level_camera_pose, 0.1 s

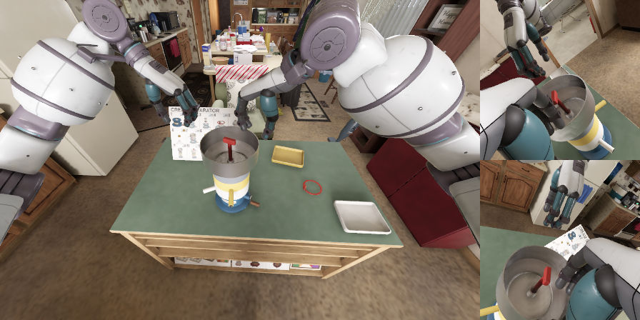R 44 260 388, 0 100 0, -76 0 65, 50, tips 22 23 153, 30 93 155, 6 93 154. L -201 267 452, -1 100 0, -98 0 18, 49, tips 22 -23 153, 30 -93 155, 6 -93 154. Base. Head 0 45. Camera 1458, 0 71 71, 100 0 0
R511565347500600500424500565050t500500500i500500500m500500500 L450567363499600500402500518049t500500500i500500500m500500500 B500500500 E500500

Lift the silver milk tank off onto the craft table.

R512567345500600500419500559050m500499500 L459567366500600500406500533049m500499500
